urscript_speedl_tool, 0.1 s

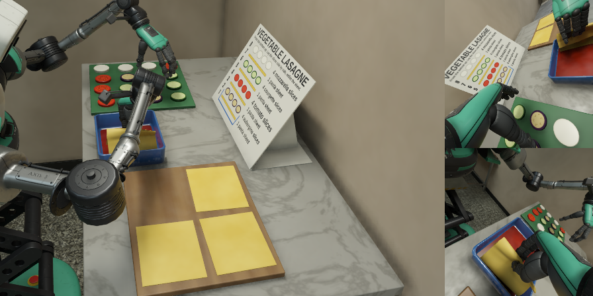R -207 683 1030, 0 100 0, -53 0 85, 0, tips 16 37 123, 21 52 124, 5 47 125, -12 47 121, -28 89 109. L -183 645 1346, 0 100 0, -86 0 51, 96, tips 15 12 123, 21 -106 124, 4 -106 125, -13 -107 122, -28 -104 102. Base. Camera 771, 4 57 82, 100 -6 0

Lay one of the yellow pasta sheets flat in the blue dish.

speedl(in_tool([-0.012, 0.032, 0.035, 0.02, 0.05, 0.04]), a=5) # right
rq_move(255) # right
set_thumb([0.000, 0.000, 0.000]) # right
set_index([0.000, 0.000, 0.000]) # right
set_middle([0.000, 0.000, 0.000]) # right
set_ring([0.000, 0.000, 0.000]) # right
set_little([0.000, 0.000, 0.000]) # right
speedl(in_tool([0.000, 0.000, 0.000, 0.00, 0.00, 0.00]), a=5) # left
rq_move(0) # left
set_thumb([0.000, 0.000, 0.000]) # left
set_index([0.000, 0.000, 0.000]) # left
set_middle([0.000, 0.000, 0.000]) # left
set_ring([0.000, 0.000, 0.000]) # left
set_little([0.000, 0.000, 0.000]) # left
set_base([0.000, 0.000, 0.00])
